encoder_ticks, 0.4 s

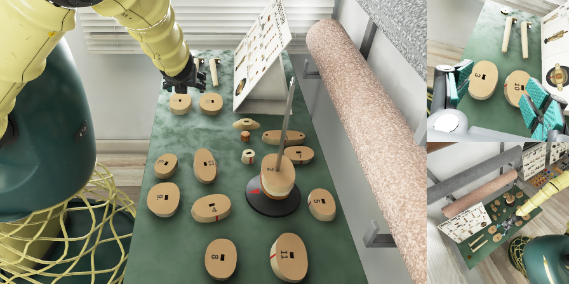R joints 137 5 58 129 45 -2 74, 395 283 113, -13 70 -70, 98 18 0, 85. Torso joints 405. Base. Camera 678 -607 698, -16 73 -66, 98 22 1
3610,2099,2702,3519,2557,2021,2895,85,405,0,0,2048

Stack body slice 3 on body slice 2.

3477,2047,2764,3505,2527,2159,2890,85,406,0,0,2048
